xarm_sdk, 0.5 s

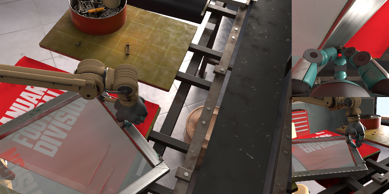R 779 -322 55, 11 -4 -99, 94 33 9, 8, tips 0 -17 118, 12 7 120, -10 6 118. Camera 542 -850 1001, 27 52 -81, 92 -39 6
arm.set_servo_cartesian([779.3, -321.5, 54.8, 175.0, 4.4, 108.9])
arm.set_gripper_position(50)
arm.move_thumb(0.0, -17.4, 117.6)
arm.move_index(12.1, 7.0, 119.6)
arm.move_middle(-9.9, 5.7, 118.5)

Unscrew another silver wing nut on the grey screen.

arm.set_servo_cartesian([778.8, -322.7, 54.2, 181.8, 6.3, 171.7])
arm.set_gripper_position(38)
arm.move_thumb(0.0, -17.0, 116.9)
arm.move_index(9.8, 5.8, 118.1)
arm.move_middle(-9.5, 6.1, 118.4)
